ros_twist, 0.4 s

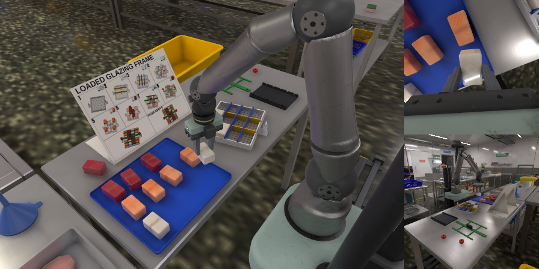R 414 28 116, 0 0 -100, -36 -93 0, 41. Base. Camera -8 547 749, 48 -58 -65, -78 -63 -1

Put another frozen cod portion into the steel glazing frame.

twist: {linear: {x: 0.034, y: -0.220, z: -0.003}, angular: {x: 0.01, y: -0.01, z: -0.64}}
gripper: {position: 0.039}
cmd_vel: {linear: {x: 0.000, y: 0.000}, angular: {z: 0.000}}
